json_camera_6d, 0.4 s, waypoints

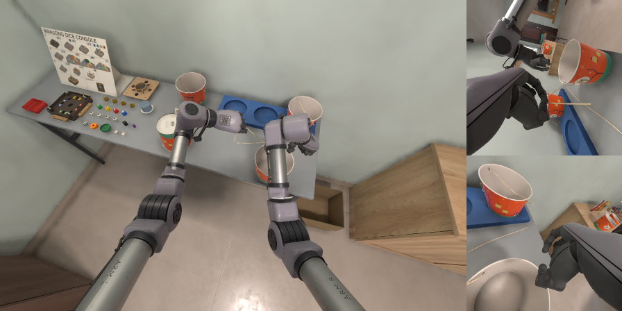R 256 -22 716, -12 51 85, 93 -24 27, 12, tips 15 27 108, 23 65 109, 5 44 75, -11 40 66, -27 38 59. L 32 -116 713, 46 -12 88, -87 -26 42, 0, tips 15 -42 109, 21 -49 110, 5 -45 62, -12 -43 56, -28 -40 51. Base. Head 0 62. Camera 1596, 0 -47 -88
{"right": {"position": [0.256, -0.022, 0.716], "rotation": [-0.341, -0.830, 0.442, 0.932, -0.236, 0.275], "gripper": 0.012, "thumb": [0.015, 0.027, 0.108], "index": [0.023, 0.065, 0.109], "middle": [0.005, 0.044, 0.075], "ring": [-0.011, 0.040, 0.066], "little": [-0.027, 0.038, 0.059]}, "left": {"position": [0.032, -0.116, 0.713], "rotation": [-0.180, 0.957, 0.229, -0.869, -0.263, 0.419], "gripper": 0.000, "thumb": [0.015, -0.042, 0.109], "index": [0.021, -0.049, 0.110], "middle": [0.005, -0.045, 0.062], "ring": [-0.012, -0.043, 0.056], "little": [-0.028, -0.040, 0.051]}, "base": [0.000, 0.000, 0.000], "head": [0.001, 1.083]}

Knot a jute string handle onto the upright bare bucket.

{"right": {"position": [0.256, -0.026, 0.708], "rotation": [-0.405, -0.807, 0.430, 0.906, -0.293, 0.305], "gripper": 0.013, "thumb": [0.015, 0.026, 0.108], "index": [0.022, 0.066, 0.109], "middle": [0.005, 0.044, 0.075], "ring": [-0.011, 0.040, 0.066], "little": [-0.027, 0.037, 0.059]}, "left": {"position": [0.032, -0.115, 0.713], "rotation": [-0.180, 0.957, 0.229, -0.869, -0.263, 0.419], "gripper": 0.000, "thumb": [0.016, -0.048, 0.106], "index": [0.021, -0.043, 0.105], "middle": [0.005, -0.045, 0.062], "ring": [-0.012, -0.043, 0.056], "little": [-0.027, -0.039, 0.052]}, "base": [0.000, 0.000, 0.000], "head": [0.002, 1.083]}
